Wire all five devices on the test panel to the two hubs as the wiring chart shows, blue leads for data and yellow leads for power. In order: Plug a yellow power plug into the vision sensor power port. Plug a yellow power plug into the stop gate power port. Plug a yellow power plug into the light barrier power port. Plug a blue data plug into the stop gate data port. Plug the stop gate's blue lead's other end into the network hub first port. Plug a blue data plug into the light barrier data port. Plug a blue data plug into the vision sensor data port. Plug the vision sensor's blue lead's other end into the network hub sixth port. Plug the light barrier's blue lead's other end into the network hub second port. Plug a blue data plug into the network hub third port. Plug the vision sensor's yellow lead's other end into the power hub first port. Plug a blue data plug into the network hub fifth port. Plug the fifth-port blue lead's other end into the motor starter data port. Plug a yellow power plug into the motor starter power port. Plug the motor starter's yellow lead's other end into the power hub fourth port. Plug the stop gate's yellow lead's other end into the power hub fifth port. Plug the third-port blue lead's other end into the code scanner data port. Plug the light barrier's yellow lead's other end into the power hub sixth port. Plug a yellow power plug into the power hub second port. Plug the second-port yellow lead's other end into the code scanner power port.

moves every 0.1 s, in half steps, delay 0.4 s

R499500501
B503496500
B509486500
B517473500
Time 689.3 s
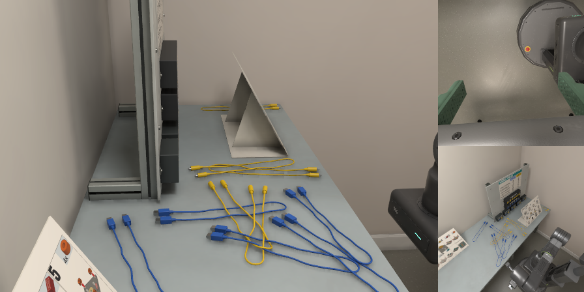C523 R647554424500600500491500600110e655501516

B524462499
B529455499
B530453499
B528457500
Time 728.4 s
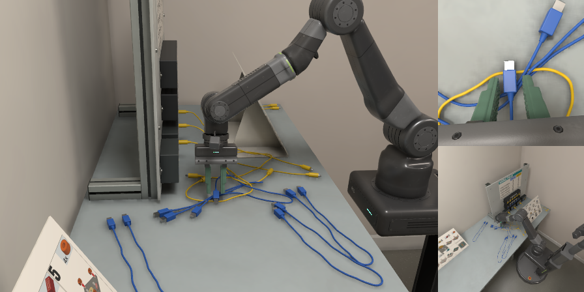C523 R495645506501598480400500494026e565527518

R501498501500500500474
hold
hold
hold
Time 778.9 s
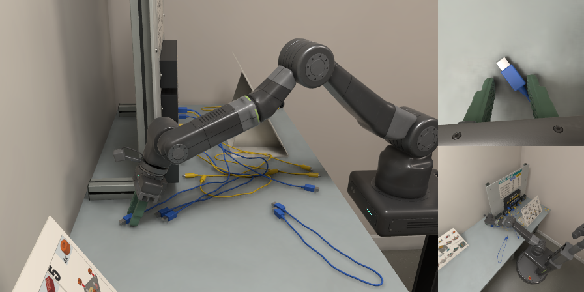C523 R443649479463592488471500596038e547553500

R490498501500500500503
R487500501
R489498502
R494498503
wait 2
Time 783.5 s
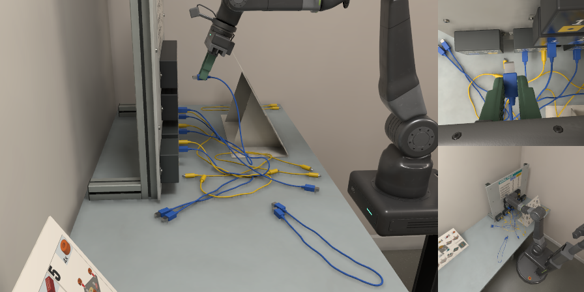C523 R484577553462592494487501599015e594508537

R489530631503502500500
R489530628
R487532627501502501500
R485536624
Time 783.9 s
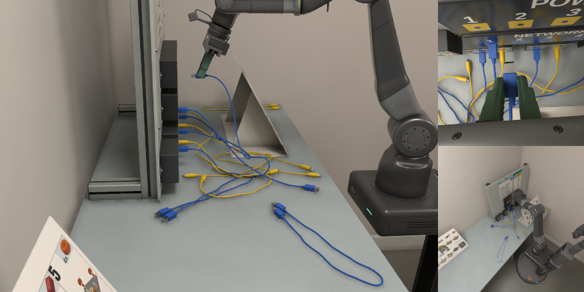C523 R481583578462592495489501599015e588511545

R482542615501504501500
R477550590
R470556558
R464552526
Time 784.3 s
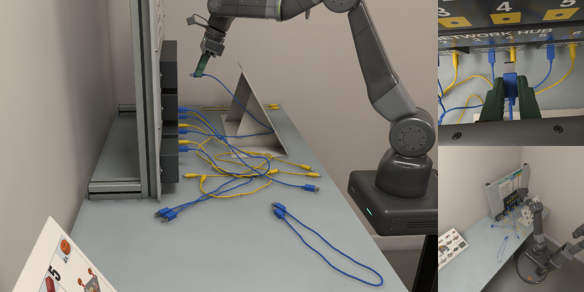C523 R478591610462592496490500599015e575522563

R466540507
R479520498
hold
R503498497
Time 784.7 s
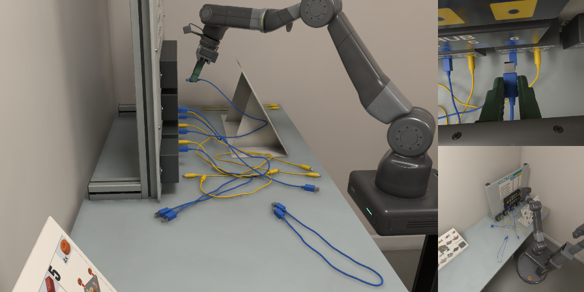C523 R472603628461592497491500600015e565534572

hold
hold
R497498497
R494498497499500501500
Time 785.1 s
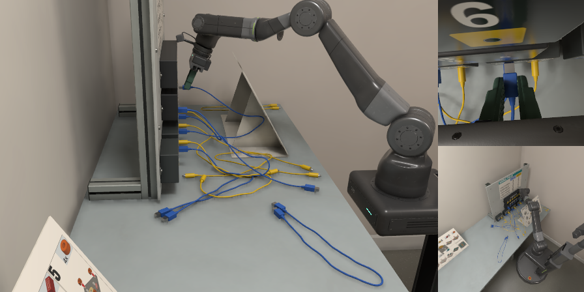C523 R468607628461592497491500600015e563536573

R493498496
R490496495
R485496495
R476498495
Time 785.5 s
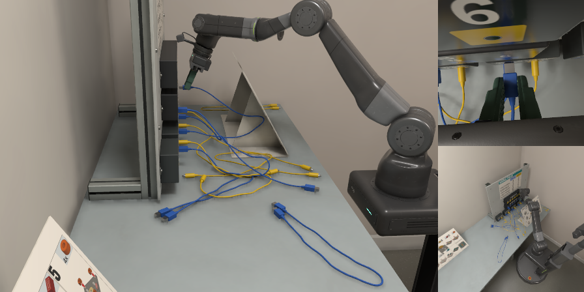C523 R467607628461592497491500600015e562537573

R465498495501500507500
R455498493501500513500
R453500494
hold
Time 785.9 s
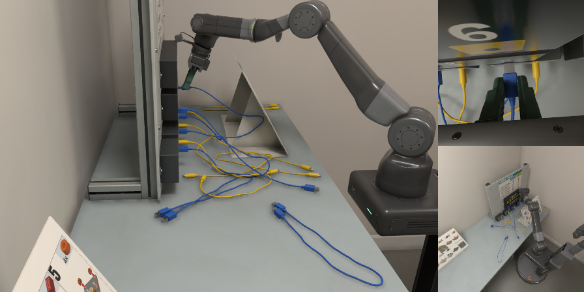C523 R467607628462593496491501600015e561538573

R472502496501500507500
R482502495501500504500
R483502497
R482502495
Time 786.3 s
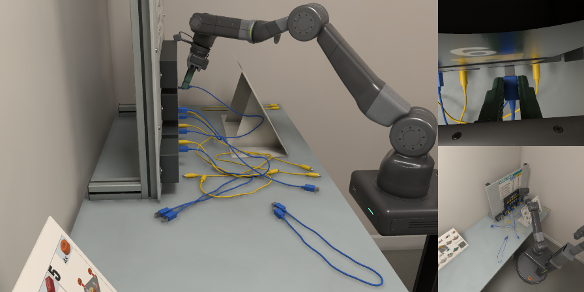C523 R465607628462593496492501600016e559541574

hold
hold
R496502496501498504500
R511502498
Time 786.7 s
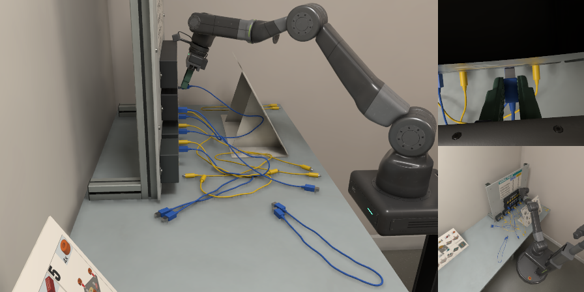C523 R465607628463593496492501600015e559540574

R520500498
R523496498
R516494499
hold
hold
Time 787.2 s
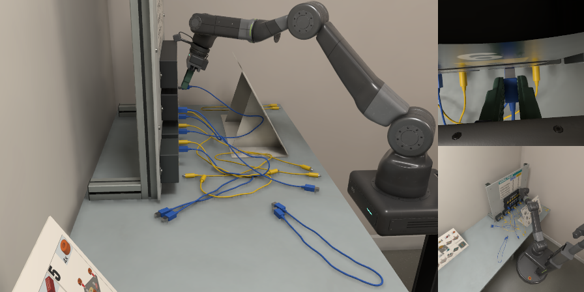C523 R466607627461592496491500600015e562537573

hold
hold
hold
R504498496
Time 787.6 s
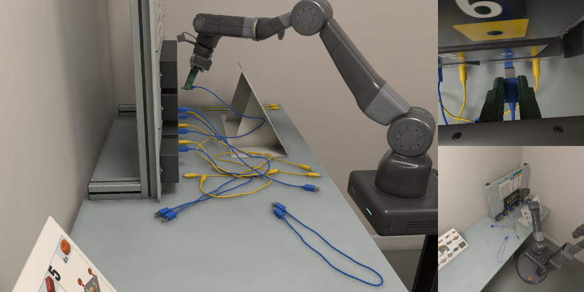C523 R468607628461592496491500600015e563536573

R503496494
R503496494
hold
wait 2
R490498498
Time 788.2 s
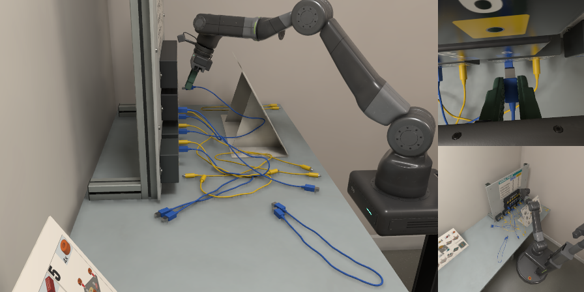C523 R468607627461592496491500600015e563535572

R480498497
R480500497
R486498497
R486496497
R479496495
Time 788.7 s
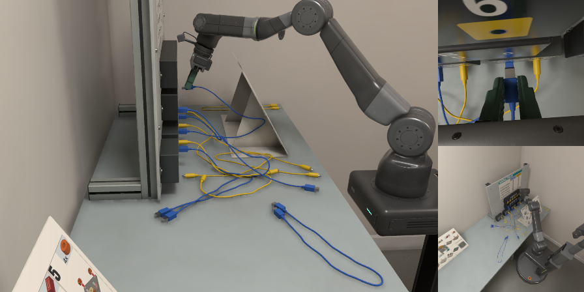C523 R467607627461592496491500600015e562537573

R477496496
hold
R483498497
R486498497503502509500
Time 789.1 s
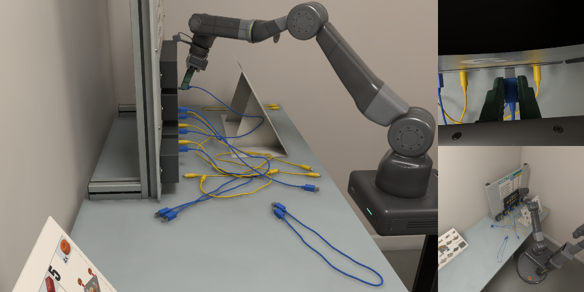C523 R465607627463593496491501600015e559540573

R486498497
hold
hold
R499498499500500503500
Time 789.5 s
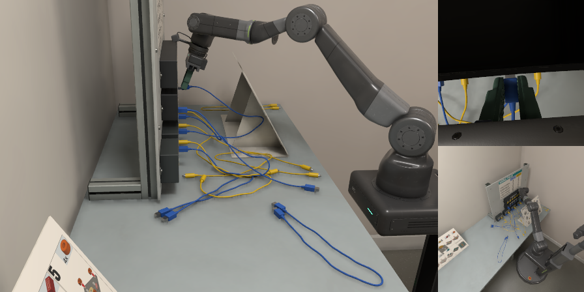C523 R465607627464593496491501600015e559540573

R510498499
R509498497500500514500
R506496497499500525500
R504494499499500520500
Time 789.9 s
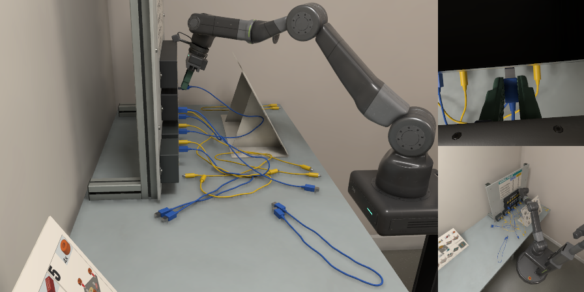C523 R465607627464593496491501600015e559540573

R504496499500500508500
hold
hold
R500502500502500473500
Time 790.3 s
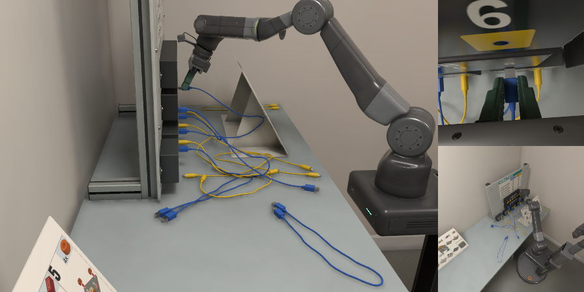C523 R466607627452588496491500600015e565534572

R497506500505500449500
R492506497504500461500
R490500495
R485496495
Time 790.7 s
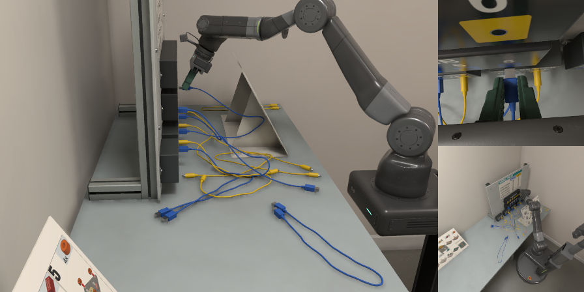C523 R466607627458591496491500600015e562536573

R480502497
R480504497
hold
R483508497
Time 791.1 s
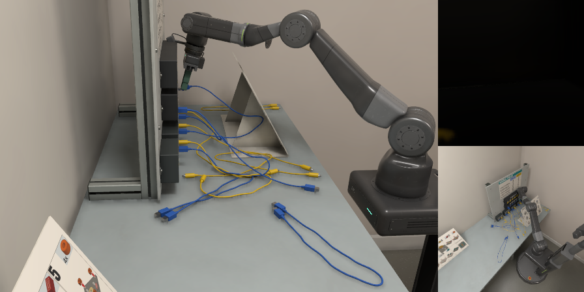C523 R465607628474596498491500600015e555546574

R489510497
hold
R492514497
hold
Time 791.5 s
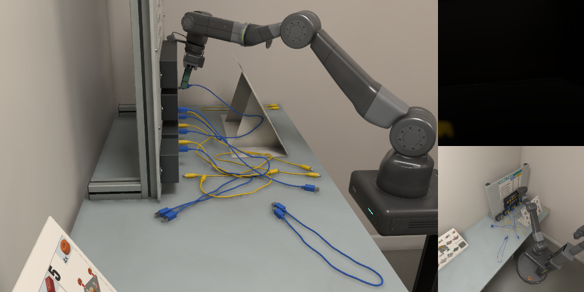C523 R465606627471596498491499600015e555545573

hold
R493516498498500489500
hold
hold
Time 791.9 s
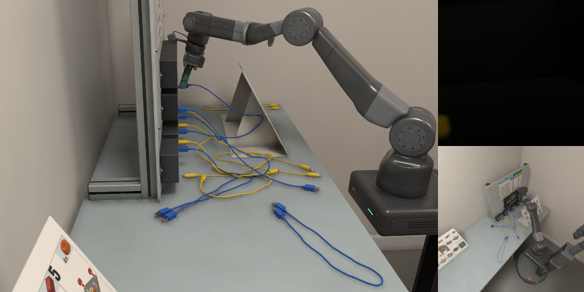C523 R464606627469595499491498600015e556544573

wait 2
R501506499499500496500
R510500499500500503500
R510504499496500523500
R507506499493500539500
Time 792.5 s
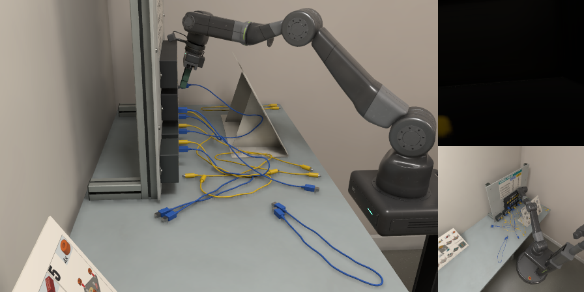C523 R464606627470595499491498600015e556544573

R507500499496500531500
hold
R503496497500500503500
hold
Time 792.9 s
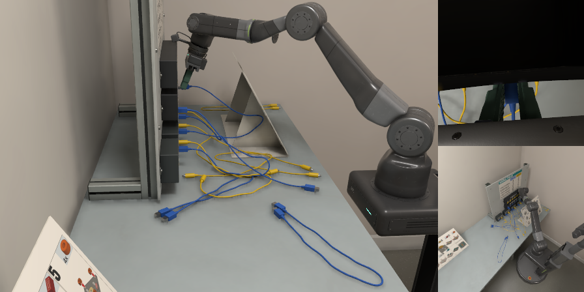C523 R465607627457590496491500600015e563536573

hold
hold
R502496496
hold
